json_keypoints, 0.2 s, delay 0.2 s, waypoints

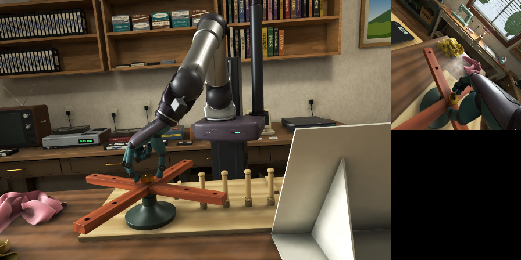R 678 -26 124, 0 0 -100, 44 -90 0, 39, tips 15 20 124, 24 74 125, 7 73 125, -10 41 62, -22 40 55. Base. Camera 1226 305 348, -92 -34 -19, -33 94 -7
{"arm": {"points": [678.9, -26.0, 244.1, 665.4, 0.8, 124.2, 691.1, -52.2, 124.0], "thumb": [15.5, 20.0, 124.1], "index": [23.7, 74.4, 125.2], "middle": [6.7, 73.4, 125.0], "ring": [-10.0, 40.6, 61.7], "little": [-21.8, 40.0, 55.2]}, "base": [0.0, 0.0, 0.000]}

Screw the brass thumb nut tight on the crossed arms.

{"arm": {"points": [681.0, -26.9, 244.4, 652.1, -20.3, 124.5, 709.0, -33.1, 124.3], "thumb": [15.1, 20.4, 124.5], "index": [23.5, 73.6, 125.5], "middle": [6.7, 73.6, 125.0], "ring": [-10.0, 40.5, 65.8], "little": [-20.9, 39.6, 58.0]}, "base": [0.2, -0.2, 0.000]}
